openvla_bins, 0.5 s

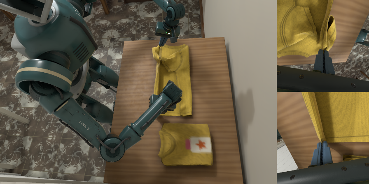R 84 86 926, -22 40 89, 97 17 16, 3. L 120 -252 1000, -18 41 90, -98 -16 -13, 2. Base. Camera 921, -16 -43 -89

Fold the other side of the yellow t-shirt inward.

143 130 130 130 112 135 0 168 135 138 130 113 135 7 128 128 128
